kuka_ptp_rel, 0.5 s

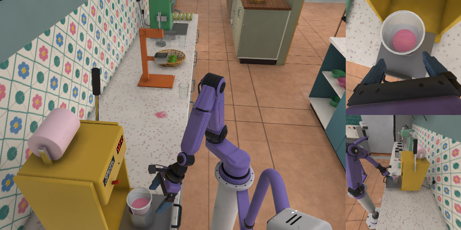R joints 47 -110 12 136 -71 20 -75, 308 172 150, 47 21 -86, 41 -91 0, 94. Camera 183 702 995, 9 -77 -63, -99 -11 0

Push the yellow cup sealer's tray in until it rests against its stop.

PTP_REL {A1 -6.27, A2 -19.17, A3 -0.42, A4 6.69, A5 1.89, A6 5.59, A7 17.85}
GRIP(30.9)
